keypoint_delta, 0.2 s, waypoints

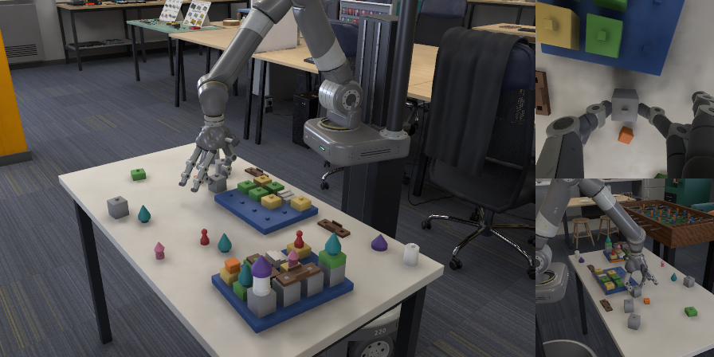R -164 632 1397, 0 100 0, -70 0 -72, 38, tips 0 -32 176, 30 113 167, 0 30 177, -30 113 166. Base. Camera 684, 0 42 91, 100 0 0

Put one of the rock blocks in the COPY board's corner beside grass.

R500499500490500489510500510t500513497i500492505m500480493r500492505 B500500500
